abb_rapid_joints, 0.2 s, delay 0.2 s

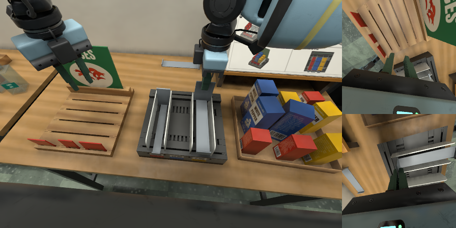R joints 132 21 -95 90 102 -89 160, 520 -68 978, 0 0 -100, -100 2 0, 3. L joints 149 53 -106 113 -70 91 -72, 453 253 1026, 0 0 -100, 76 -65 0, 27. Torso joints 383. Base. Camera 195 6 1275, 58 5 -81, 8 -100 0
T_ROB_R: MoveAbsJ [131.7,21.0,-95.3,90.5,102.2,-89.5,159.8], vmax, fine, tool0;
T_ROB_R: g_MoveTo 2.9;
T_ROB_L: MoveAbsJ [149.1,52.6,-106.2,113.0,-70.1,90.8,-72.3], vmax, fine, tool0;
T_ROB_L: g_MoveTo 26.9;
Set_torso [383.0];
Set_base [0.0,0.0,0.0];

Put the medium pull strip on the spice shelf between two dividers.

T_ROB_R: MoveAbsJ [130.8,21.1,-95.7,91.1,101.3,-88.7,160.2], vmax, fine, tool0;
T_ROB_R: g_MoveTo 0.4;
Set_base [0.0,-0.1,0.0];
